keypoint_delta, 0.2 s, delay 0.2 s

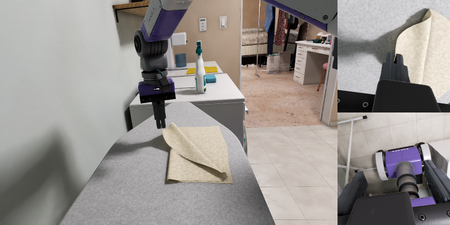R 439 113 512, 0 100 0, 100 0 -10, 94. L -47 249 583, 0 100 0, 99 0 11, 2. Camera 1185, -3 35 94, 100 10 0

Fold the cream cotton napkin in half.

R500500500 L506492501502500501493500499
